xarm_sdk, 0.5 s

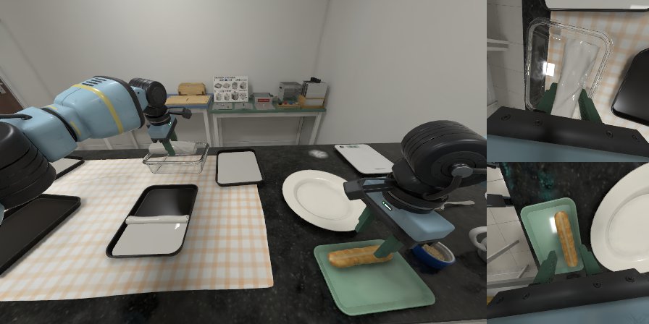R 392 -263 84, 0 0 -100, 99 13 0, 44. L 734 260 103, 26 0 -97, -97 1 -26, 40. Base. Head 0 35. Camera 210 0 405, 82 0 -57, 0 -100 0
right.set_servo_cartesian([392.4, -262.6, 83.9, -179.9, 0.1, 97.4])
right.set_gripper_position(336)
left.set_servo_cartesian([733.9, 260.3, 103.4, -165.2, -0.1, -90.9])
left.set_gripper_position(310)
base.move(0.0, 0.0, 0.0)
head.move(0.1, 35.1)

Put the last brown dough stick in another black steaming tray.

right.set_servo_cartesian([389.4, -267.1, 81.4, -179.9, 0.1, 97.2])
left.set_servo_cartesian([751.0, 270.0, 95.7, -164.2, 0.0, -90.8])
left.set_gripper_position(295)
base.move(-0.1, -0.1, 0.0)
